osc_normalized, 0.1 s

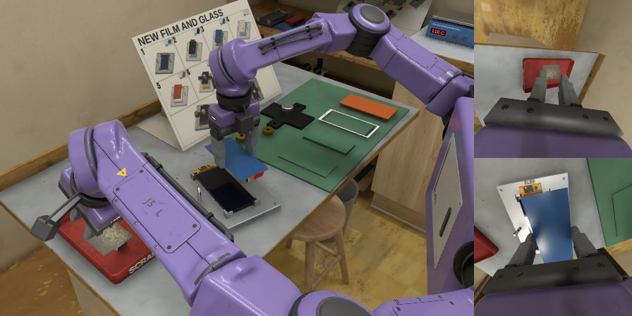R 531 -87 100, -1 -1 -100, -61 -79 1, 69. L 672 237 158, 46 -20 -86, 79 -34 50, 26. Base. Camera 287 637 654, 25 -76 -59, -95 -31 0

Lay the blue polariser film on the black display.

[0.013, 0.022, -0.052, 0.000, 0.000, 0.000, -0.42, 0.000, 0.000, 0.000, 0.000, 0.000, 0.000, 0.45, 0.000, 0.000, 0.000]
